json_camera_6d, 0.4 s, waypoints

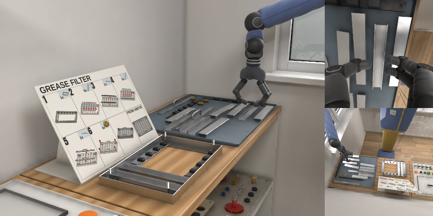R 396 -16 1640, 1 96 28, 87 13 -47, 33, tips 0 -29 159, 15 27 160, -15 27 160. Base. Camera 488, -1 -96 -28
{"arm": {"position": [0.396, -0.016, 1.640], "rotation": [0.491, -0.249, 0.835, 0.871, 0.129, -0.474], "gripper": 0.033, "thumb": [0.000, -0.029, 0.159], "index": [0.015, 0.027, 0.160], "middle": [-0.015, 0.027, 0.160]}, "base": [0.000, 0.000, 0.000]}

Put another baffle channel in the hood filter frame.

{"arm": {"position": [0.396, 0.011, 1.648], "rotation": [0.493, -0.249, 0.833, 0.870, 0.129, -0.476], "gripper": 0.035, "thumb": [0.000, -0.029, 0.159], "index": [0.015, 0.028, 0.160], "middle": [-0.015, 0.027, 0.160]}, "base": [0.000, 0.000, 0.000]}
